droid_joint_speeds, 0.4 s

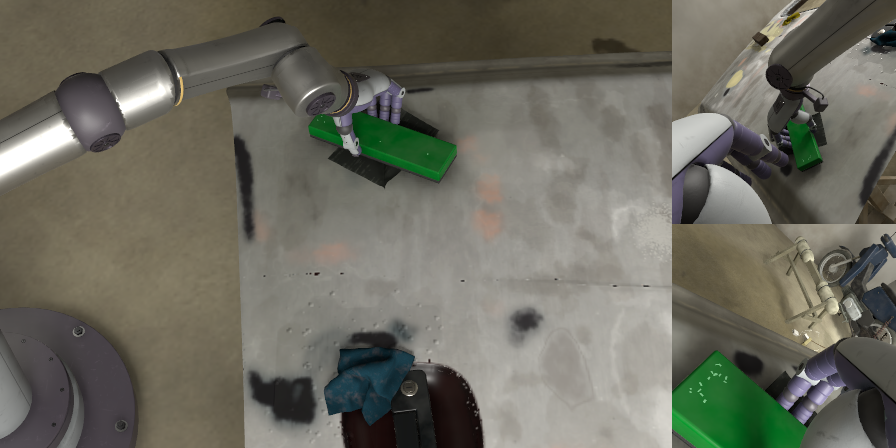R joints -18 77 38 -7 34 -38, 750 8 784, 17 -11 -98, 62 78 2, 56, tips 17 15 137, 26 87 138, 5 87 138, -15 87 134. L joints -20 9 117 -25 26 5, 472 165 1019, 0 0 -100, -88 47 0, 106, tips 17 12 136, 28 -115 137, 6 -116 138, -18 -116 134. Camera 526 -1063 2122, 9 56 -82, 98 -18 -2

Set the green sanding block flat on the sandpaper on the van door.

[0.01, 0.03, -0.01, 0.00, -0.02, -0.01, 0.61, 0.000, 0.000, 0.000, 0.000, 0.000, 0.000, 0.000, 0.000, 0.000, 0.000, 0.000, 0.000, 0.00, 0.00, 0.00, 0.00, 0.00, 0.00, 0.00, 0.000, 0.000, 0.000, 0.000, 0.000, 0.000, 0.000, 0.000, 0.000, 0.000, 0.000, 0.000]
